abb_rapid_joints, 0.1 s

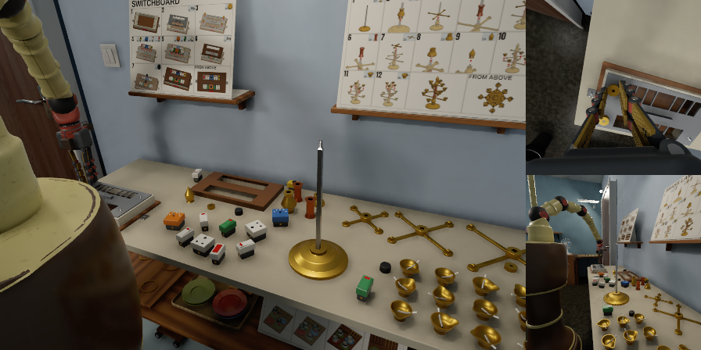R joints -36 53 27 62 -1 38 -153, 600 406 67, 0 -1 -100, 15 -99 1, 24. Torso joints 340. Base. Camera -256 -534 593, 85 28 -45, 29 -96 -5
MoveAbsJ [-35.6,52.7,26.7,62.2,-0.6,38.3,-152.6], vmax, fine, tool0;
g_MoveTo 24.2;
Set_torso [339.9];
Set_base [0.0,0.0,0.0];

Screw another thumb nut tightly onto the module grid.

MoveAbsJ [-35.5,52.9,26.8,62.0,0.1,37.7,-123.1], vmax, fine, tool0;
g_MoveTo 15.4;
Set_base [0.2,0.2,0.0];
